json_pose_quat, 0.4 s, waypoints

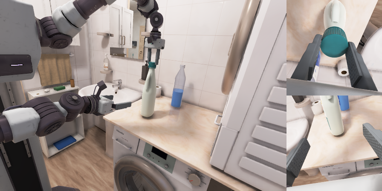R 337 330 1088, -1 98 -21, 100 2 0, 104. L 322 619 1236, 0 0 -100, -100 5 0, 44. Camera 735 -65 1332, -52 77 -35, 81 58 7
{"right": {"position": [0.337, 0.330, 1.088], "rotation": [0.448, -0.545, -0.554, -0.442], "gripper": 0.104}, "left": {"position": [0.322, 0.619, 1.236], "rotation": [0.002, 0.690, -0.724, 0.001], "gripper": 0.044}}

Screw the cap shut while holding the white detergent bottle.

{"right": {"position": [0.336, 0.331, 1.088], "rotation": [0.448, -0.544, -0.554, -0.442]}, "left": {"position": [0.315, 0.705, 1.238], "rotation": [-0.001, 0.744, -0.668, 0.002], "gripper": 0.030}}
